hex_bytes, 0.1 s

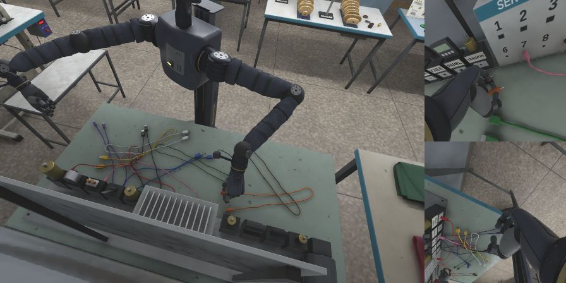R -680 708 621, 84 34 -41, -31 94 15, 10, tips 18 29 107, 18 65 108, 6 43 74, -10 41 66, -22 40 59. L 94 838 308, -26 97 -1, -4 0 100, 1, tips 18 -35 106, 18 -57 108, 6 -46 62, -10 -44 55, -22 -42 50. Base. Camera 862, 4 82 57, 100 -5 0

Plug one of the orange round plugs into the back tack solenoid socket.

800800800800800800E3E8008008008008008008008008008008008008008008008938507F77FC800812FFF800800800800800800800800800800800800800800800800800800
